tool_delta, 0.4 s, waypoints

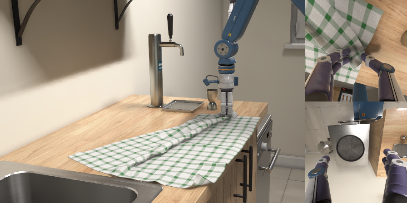R 375 114 1960, 0 100 0, -41 0 -91, 126, tips 0 -75 146, 12 74 147, -12 74 147. L 253 412 1498, 0 100 -2, 13 2 99, 24, tips 0 20 146, 12 -21 147, -12 -21 147. Camera 1340, -1 23 97, 100 4 0

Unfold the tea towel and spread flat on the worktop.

R499500500 L500500501500500500485t500491499i500507500m500506500
